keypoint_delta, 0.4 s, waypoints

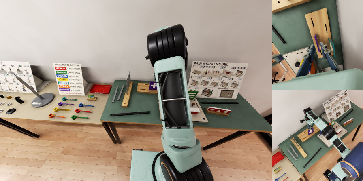R 158 463 592, 0 100 0, 11 0 99, 25. Base. Camera 618, 0 72 70, 100 0 0

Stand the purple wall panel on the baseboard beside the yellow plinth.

R500539498501500500501500500
